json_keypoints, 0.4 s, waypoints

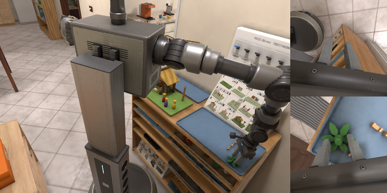R 139 -641 44, -6 17 -98, 95 31 0, 36. L 421 380 134, 0 0 -100, 100 -4 0, 25. Base. Camera -609 -432 862, 73 33 -59, 43 -90 4
{"right": {"points": [145.8, -660.6, 161.7, 112.4, -649.1, 43.6, 165.9, -631.9, 43.5]}, "left": {"points": [420.7, 380.5, 253.8, 443.6, 379.4, 133.9, 398.9, 381.2, 133.7]}, "base": [0.0, 0.0, 0.000]}

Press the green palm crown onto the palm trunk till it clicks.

{"right": {"points": [145.6, -660.5, 161.7, 129.4, -643.7, 43.6, 148.7, -637.5, 43.6]}, "left": {"points": [420.8, 380.9, 253.7, 443.8, 379.9, 133.8, 399.1, 381.6, 133.6]}}
